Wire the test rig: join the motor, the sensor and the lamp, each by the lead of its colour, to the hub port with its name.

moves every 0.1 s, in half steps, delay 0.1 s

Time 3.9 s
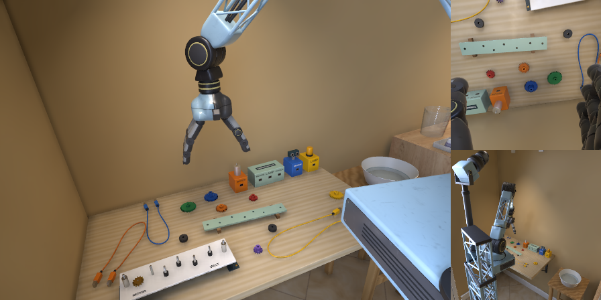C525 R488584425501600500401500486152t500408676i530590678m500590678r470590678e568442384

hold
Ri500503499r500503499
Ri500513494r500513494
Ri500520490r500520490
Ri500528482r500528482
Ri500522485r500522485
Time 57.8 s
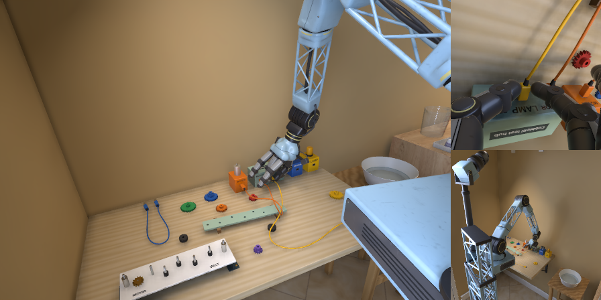C525 R540642472462593502421469448013t500481675i530594676m500517679r470594676e565473420

Rt500498499m500502499
Rt500496500m500503499
Rm500504499
Rm500502500
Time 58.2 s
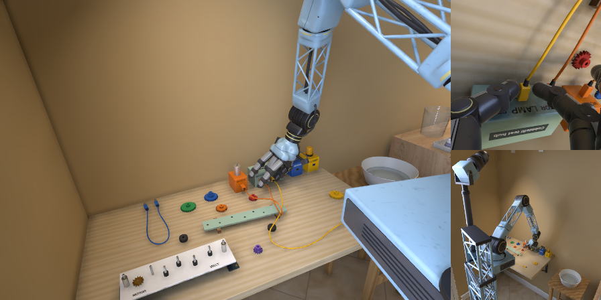C525 R540642472462593502421469448018t500479675i530594676m500520677r470594676e565473420

R502498500i500515492m500501501r500515492
R502494498t500499501i500520489m500501501r500517491
R503486494t500499501i500522487r500520488
R506468485i500517488r500516489
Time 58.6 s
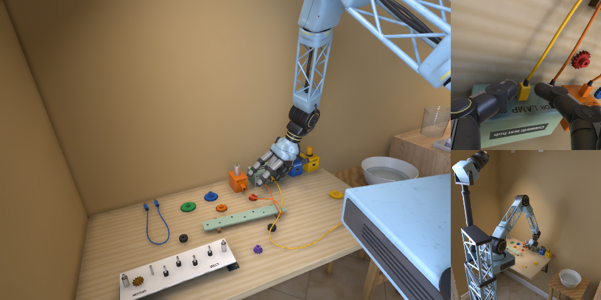C525 R540641472462593502421469448022t500477675i530609669m500522678r470608670e565473420

R512452475500504500500i500511491r500513490
R524438461499516494500i500507494r500509493e502438444
R538438447497532490500e494430426
R557454427496548483500r500503498
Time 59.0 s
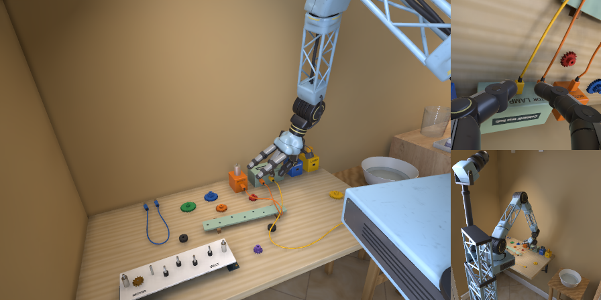C525 R543631466465593505417471453022t500476676i530623658m500522678r470623658e567465413

R577476414495558479500i500501499
R590492408491562478500
R590498406489562478500r500501499e486468445
R593502404489562478500e477478450
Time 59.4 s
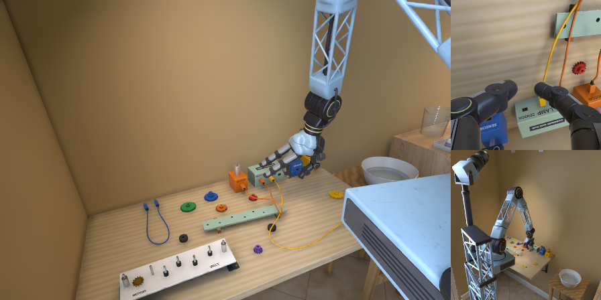C525 R559627450480597512402481491022t500476676i530624657m500522678r470623658e567452400

R593502404487562480500r500502498e470486455
R594504406484562482500e463494464
R592508410482562483500e453506473
R585518415482562485500e447522490
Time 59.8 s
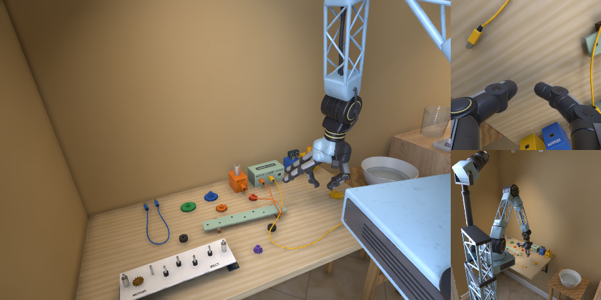C525 R578627431497600508406494533022t500476676i530625657m500522678r470623659e564448391

R575530426482558487500
R559540444483550490500
R540544463487538492500
R521530479493522495500
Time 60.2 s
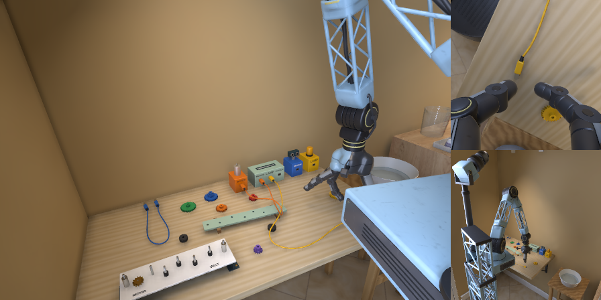C525 R591632418505600497425506566022t500476676i530625657m500522678r470623659e556454393

hold
hold
R500500500
hold
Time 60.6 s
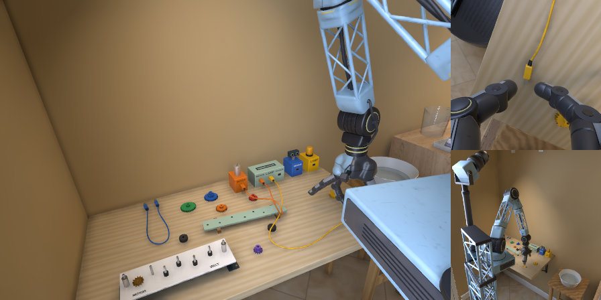C525 R593635416506600494429508570022t500476676i530625657m500522678r470623659e554458397

hold
R487516506495498495500t500502500m500498500r500502498e450532497
R474534510489496490500t500505500m500495500e412560493
R468542512488496488500t500501500m500499500
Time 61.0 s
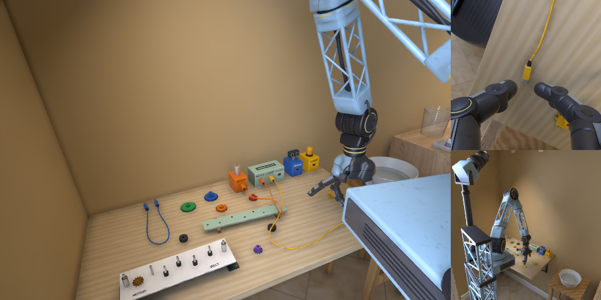C525 R592637417508599492429511570021t500477676i530625657m500521678r470622659e551459396

R477538509491498491500t500507498i500497503m500489496r500501499
R489530505495498495500t500501500i500500501m500498500r500503497
R496524501t500504499i500499501m500495498r500502498
R501516496t500509497i500497503m500488496r500499500
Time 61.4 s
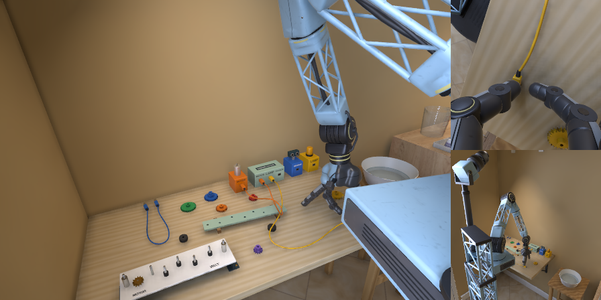C525 R588644418514598486429520567010t500481675i530624658m500515677r470621660e537472396

R508510489t500499500i500501499m500501500r500503497
R510508485t500504499i500500499m500495499r500502498
R510510485t500495503i500503497m500508504r500509492
R510512483503500505500t500493504r500508493
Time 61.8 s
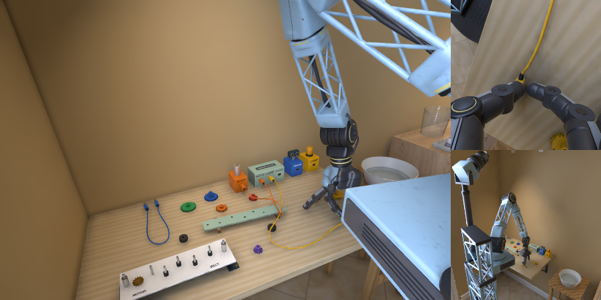C525 R589645416514598486429520567000t500488672i530622659m500510675r470619662e537473398

R510516483505500507500t500490505m500506502r500505496e560484543
R510518485509500509500t500488507r500502498e581480554
R507516491508500511500e585480553
R505506497510500512500t500496503
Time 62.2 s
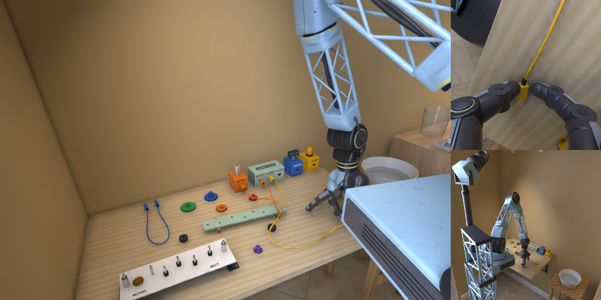C525 R591647413511599491428514568014t500479677i530625657m500516678r470624658e546470404

R507504493510502514500
R507504491514502516500t500502499
R505506495512500514500t500502499m500501501
R502508500509498509500t500501499
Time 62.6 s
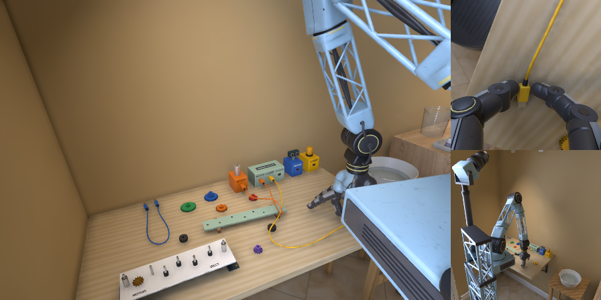C525 R592647412501600498428502569014t500480677i530625657m500517678r470625657e551469407

Rt500501499
hold
Rt500501500m500499500
Rm500497499
Rt500509497i500496503m500486494r500496503
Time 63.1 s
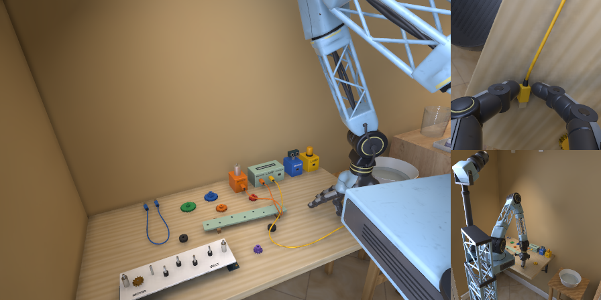C525 R592647412500600500427500568014t500480676i530625657m500518678r470625657e548471407

Rt500517493i500493506m500473487r500493506
Rt500525488i500493506m500464480r500493506
Ri500492506m500467482r500492506
Rt500524489i500492506m500468483r500492506
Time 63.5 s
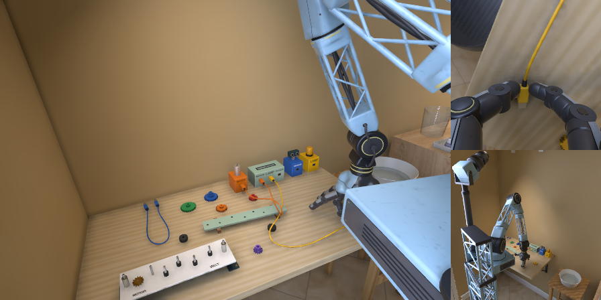C525 R592648412500600500427500569009t500481675i530619662m500513676r470619662e548472407

R497504504i500492506r500492506
R494490515i500492505r500492505
R488472529i500492505r500492505
R488450541502494502500t500524489i500492505r500492505
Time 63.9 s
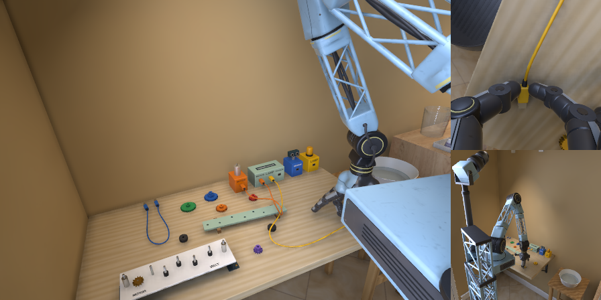C525 R592647413499600500427500568009t500481675i530610668m500513676r470610669e548471407

R493438548502486502500i500492505r500492505
R496436554502480502500i500492504r500493504e565430467
R498436554501476504500e538444459
R500434555501472504500e519456454
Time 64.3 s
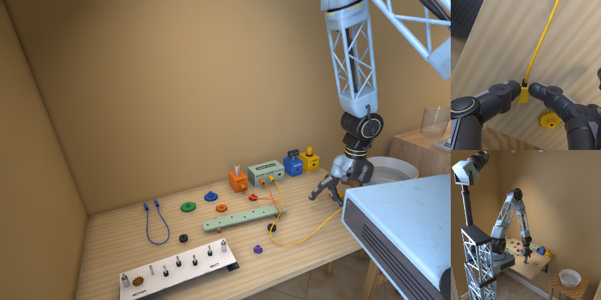C525 R590636422498600501422498562009t500481675i530600674m500513676r470600674e562457401

R500432555503470505500i500497501e513460453
R503428563503466505500
R503416579503454507500
R508418598503442508500e525476481
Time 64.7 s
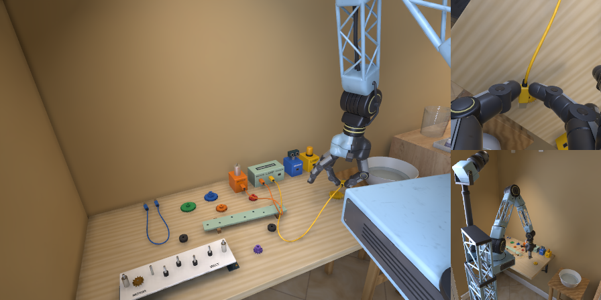C525 R590623433494600502411494545009t500481675i530595676m500513676r470598675e566448392

R515444609503436510500
R519486610500436512500
R518526598498442512500
R520552584498448514500e536562602
